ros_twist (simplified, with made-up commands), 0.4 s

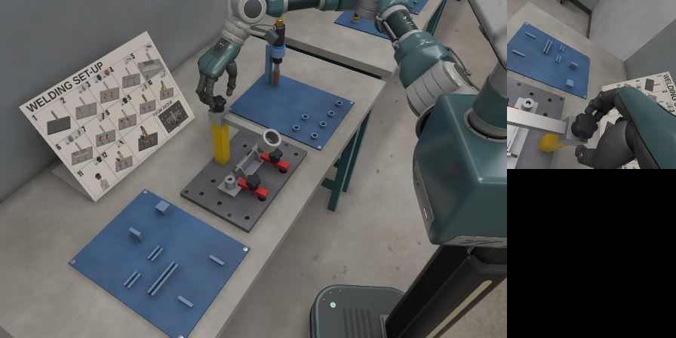R 521 -312 236, 0 1 -100, 72 69 1, 46, tips 16 22 124, 27 83 126, 7 82 127, -10 40 66, -21 39 59. Base. Camera 401 469 860, 3 -65 -76, -100 -5 1

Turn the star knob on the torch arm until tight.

twist: {linear: {x: 0.005, y: 0.064, z: -0.002}, angular: {x: 0.00, y: 0.00, z: 0.62}}
gripper: {position: 0.034}
thumb: {thumb_x: -0.002, thumb_y: -0.002, thumb_z: 0.000}
index: {index_x: -0.002, index_y: -0.013, index_z: -0.001}
middle: {middle_x: -0.002, middle_y: -0.003, middle_z: -0.001}
ring: {ring_x: 0.000, ring_y: 0.000, ring_z: 0.000}
little: {little_x: 0.000, little_y: 0.000, little_z: 0.000}
cmd_vel: {linear: {x: 0.001, y: -0.002}, angular: {z: -0.014}}
